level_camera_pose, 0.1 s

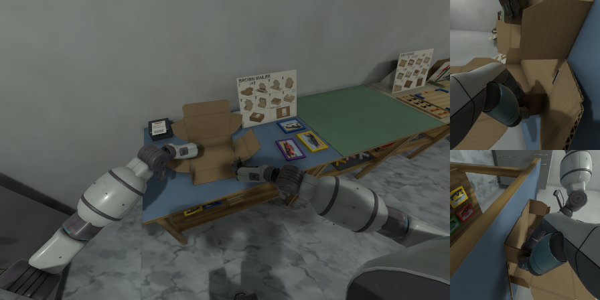R 76 594 431, -19 48 86, -97 1 -22, 0, tips 22 48 153, 30 66 155, 6 67 154. L -190 594 538, -17 62 76, -97 1 -22, 0, tips 18 -49 152, 29 -66 155, 6 -66 153. Base. Head -13 48. Camera 646, 0 75 66, 100 0 0
R519649358481548586403501478000t500500500i500500500m500500500 L453648384483562576403501478000t500500500i500500500m500500500 B500500500 E500500

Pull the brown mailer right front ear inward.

Rt504534484i499478489m501491494 L453652384484564575402501478000t508470487i500523490m500509496
